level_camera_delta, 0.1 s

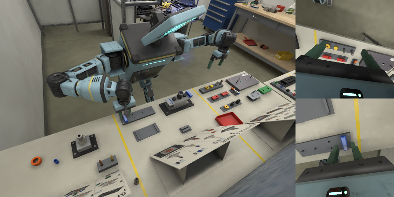R -77 676 486, -1 100 0, -89 0 -46, 38. L 552 573 905, -1 100 -1, 88 1 48, 110. Base. Camera 734, 6 73 68, 100 -8 0

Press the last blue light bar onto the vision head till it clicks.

R500500499500500500500 L500500500 B500500500
